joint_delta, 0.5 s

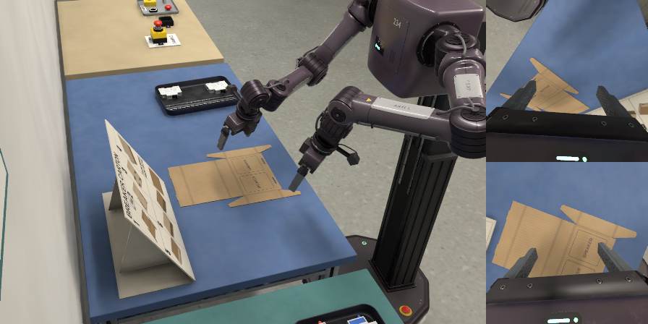R joints 36 4 -49 78 25 -107 -103, 565 -75 129, 18 -33 -93, -87 -49 0, 106. L joints 77 68 -90 122 -61 -13 94, 434 191 165, 24 -24 -94, 71 71 0, 106. Torso joints 854. Base. Camera 898 1220 1029, -22 -77 -59, -97 25 4

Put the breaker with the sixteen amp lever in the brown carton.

R498500509495498506493500 L502486500492495498507500 B533467468
